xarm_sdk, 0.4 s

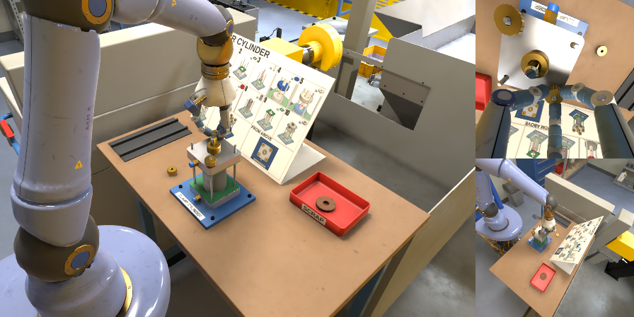R 471 93 162, 0 0 -100, 30 95 0, 16, tips 0 -17 144, 13 9 144, -14 9 144. Base. Camera 1 -407 646, 57 52 -64, 69 -72 3
arm.set_servo_cartesian([471.4, 92.9, 162.3, -180.0, 0.0, 162.6])
arm.set_gripper_position(98)
arm.move_thumb(0.0, -16.9, 144.4)
arm.move_index(13.1, 8.6, 144.2)
arm.move_middle(-13.6, 8.5, 144.2)
base.move(0.0, 0.0, 0.0)

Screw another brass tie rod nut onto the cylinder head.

arm.set_servo_cartesian([470.7, 92.4, 163.1, -179.9, 0.0, 158.7])
arm.set_gripper_position(25)
arm.move_thumb(0.0, -18.0, 144.5)
arm.move_index(14.1, 8.6, 144.2)
arm.move_middle(-14.7, 8.5, 144.3)
